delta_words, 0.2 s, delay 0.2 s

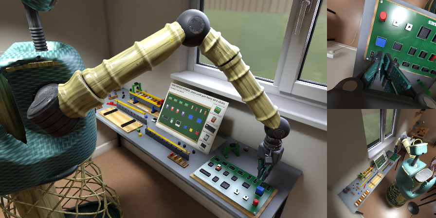R 419 685 700, -1 100 1, -70 -1 71, 5. Base. Camera 1515, 0 47 88, 100 1 0

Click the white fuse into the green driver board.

R right 2 down 28 near 1 tipaway 0 close 5 B500500500
